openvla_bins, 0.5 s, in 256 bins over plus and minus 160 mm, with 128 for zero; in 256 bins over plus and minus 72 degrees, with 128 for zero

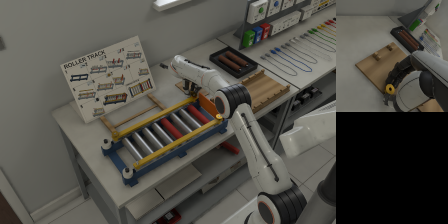R 124 -104 1650, 2 70 71, 62 -57 54, 23, tips 21 44 176, 34 88 178, 9 89 178, -14 57 86, -31 57 77. Base. Camera 1106, 0 -72 -70

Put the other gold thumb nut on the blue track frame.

128 128 128 128 128 128 12 129 140 125 127 122 126 128 123 126 128 128 130 128 128 130 128 128 128
